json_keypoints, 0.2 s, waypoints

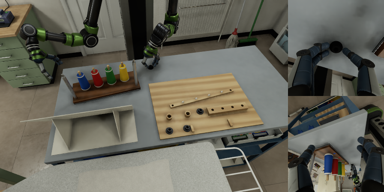R 346 -602 96, 14 39 -91, -94 33 0, 110, tips 0 -65 146, 12 62 147, -12 63 147. L 380 -10 26, 0 0 -100, 25 -97 0, 33, tips 0 25 145, 12 -25 147, -12 -25 147. Base. Camera 1207 -209 813, -59 10 -80, 21 98 -4
{"right": {"points": [328.3, -649.2, 204.7, 406.9, -623.7, 96.0, 284.2, -580.4, 95.4], "thumb": [0.0, -64.6, 146.0], "index": [11.5, 62.3, 147.1], "middle": [-11.5, 62.9, 146.8]}, "left": {"points": [379.9, -10.1, 146.0, 386.5, -35.5, 26.0, 373.2, 15.9, 26.1], "thumb": [0.0, 25.5, 145.5], "index": [11.5, -24.7, 146.6], "middle": [-11.5, -24.8, 146.7]}, "base": [0.0, 0.0, 0.000]}

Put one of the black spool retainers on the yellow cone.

{"right": {"points": [328.5, -649.1, 204.7, 407.1, -623.7, 96.0, 284.2, -580.3, 95.4], "thumb": [0.0, -64.6, 146.1], "index": [11.5, 62.7, 147.0], "middle": [-11.5, 63.3, 146.7]}, "left": {"points": [378.7, -10.7, 141.9, 385.8, -33.3, 21.8, 373.7, 13.4, 22.0], "thumb": [0.0, 22.5, 144.4], "index": [11.5, -21.7, 145.6], "middle": [-11.5, -21.8, 145.7]}, "base": [-0.3, -0.3, 0.000]}
